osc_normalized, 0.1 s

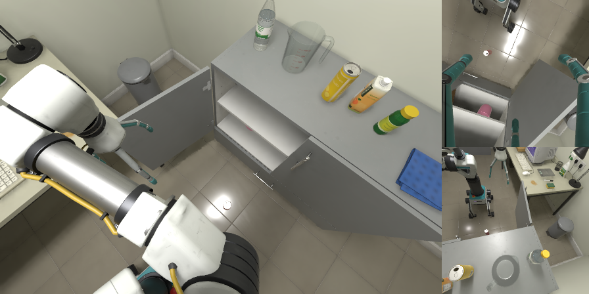R 390 339 931, 0 0 -100, 0 100 0, 175, tips 0 -96 200, 83 48 200, -83 48 200. Camera 469 42 1460, 23 27 -93, 75 -66 0

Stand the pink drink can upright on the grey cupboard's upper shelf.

[-0.004, 0.001, 0.000, 0.000, 0.001, 0.000, -1.00, 0.000, 0.000, 0.000, 0.000, 0.000, 0.000, 0.000, 0.000, 0.000]
